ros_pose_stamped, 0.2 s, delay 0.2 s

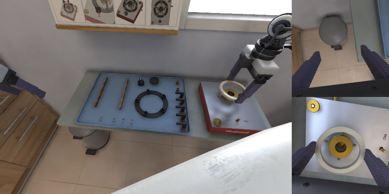R 352 -500 112, 0 0 -100, -91 42 0, 110. L 590 286 144, 28 -13 -95, -44 -90 0, 93. Base. Head -20 52. Camera 141 -26 520, 58 -21 -79, -34 -94 0
right_pose: {position: {x: 0.3524, y: -0.5003, z: 0.1124}, orientation: {x: 0.538, y: -0.843, z: 0.000, w: 0.001}}
right_gripper: {position: 0.1103}
left_pose: {position: {x: 0.5904, y: 0.2859, z: 0.1437}, orientation: {x: 0.963, y: -0.221, z: 0.152, w: 0.035}}
left_gripper: {position: 0.0935}
base: {forward: 0.0000, left: 0.0000, turn_left: 0.000}
head: {pan: -0.350, tilt: 0.906}

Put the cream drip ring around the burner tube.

right_pose: {position: {x: 0.3513, y: -0.5023, z: 0.0906}, orientation: {x: 0.537, y: -0.843, z: 0.001, w: 0.001}}
right_gripper: {position: 0.1045}
left_pose: {position: {x: 0.5903, y: 0.2859, z: 0.1437}, orientation: {x: 0.963, y: -0.221, z: 0.152, w: 0.035}}
base: {forward: -0.0002, left: 0.0000, turn_left: 0.000}
head: {pan: -0.349, tilt: 0.904}
